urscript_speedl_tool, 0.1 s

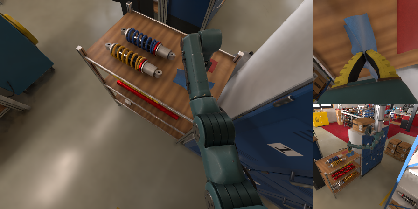R 186 580 379, 4 100 6, 55 -7 83, 0. Base. Camera 1491, 0 93 36, 100 0 0

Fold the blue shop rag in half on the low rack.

speedl(in_tool([0.001, -0.067, -0.025, -0.61, 0.04, 0.00]), a=5)
rq_move(255)
set_base([0.000, 0.000, 0.00])
